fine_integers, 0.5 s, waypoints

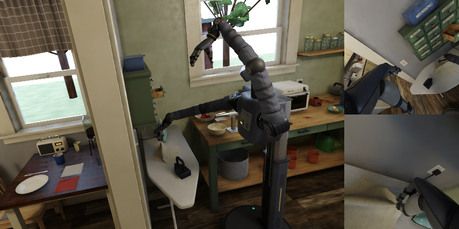R 640 -419 975, 0 0 -100, 92 -40 0, 0, tips 14 34 125, 19 47 124, 7 45 62, -10 43 56, -22 42 51. L 370 -50 1605, 0 0 -100, -100 0 0, 96, tips 15 12 123, 21 -106 124, 4 -106 125, -13 -107 122, -28 -104 102. Camera 763 1162 1794, -14 -92 -36, -98 19 -10
63997,-41871,97519,-26249,-17252,16,0,1405,3436,12465,1890,4730,12440,669,4514,6248,-989,4276,5597,-2207,4165,5111,37038,-5008,160511,22206,-22203,12,9600,1504,1199,12309,2110,-10565,12424,399,-10619,12530,-1255,-10690,12154,-2815,-10436,10222

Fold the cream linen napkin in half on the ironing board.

59424,-41616,95527,-22818,-21574,19,0,1560,4585,12142,1936,3760,12012,671,4492,6310,-996,4293,5567,-2174,4166,5115,37039,-4989,160503,22210,-22205,22,9600,1504,1199,12309,2110,-10565,12424,399,-10619,12530,-1255,-10690,12154,-2815,-10436,10222
